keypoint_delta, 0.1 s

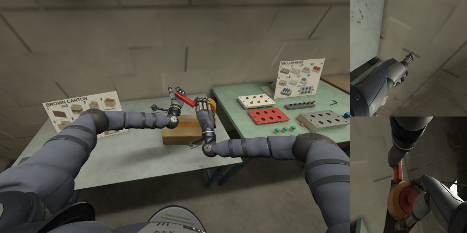R 160 447 474, 34 17 93, -50 -80 33, 96, tips 16 -22 116, 21 107 124, 4 101 126, -13 98 122, -28 99 105. L 37 355 573, 42 -71 57, 14 -57 -81, 0, tips 68 -93 80, 22 -49 77, 5 -42 72, -11 -40 69, -29 -44 71. Base. Head 9 47. Camera 1512, 0 73 68, 100 0 0

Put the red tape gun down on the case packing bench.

R502502500499498500499498500t500497498i500506497m500506499r500506500l500504498 L499497499499501503500502503t496498500i500500496m500498496r500499497l500500499 B500500500
